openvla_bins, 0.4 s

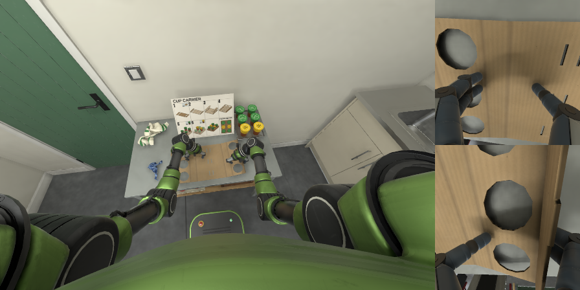R 128 122 997, -7 52 85, 99 -10 14, 48, tips 0 -33 129, 12 32 130, -12 32 130. L -154 86 1005, -9 50 86, 99 -3 13, 83, tips 0 51 146, 12 -50 147, -12 -50 147. Base. Head -6 60. Camera 1716, 0 -50 -87

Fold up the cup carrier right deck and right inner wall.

119 129 126 140 191 91 98 128 128 128 128 128 128 128 127 128 128 128 128 128 128 128 170 128 128 128 128 128 128 128 128 128 128 128 128 128 128
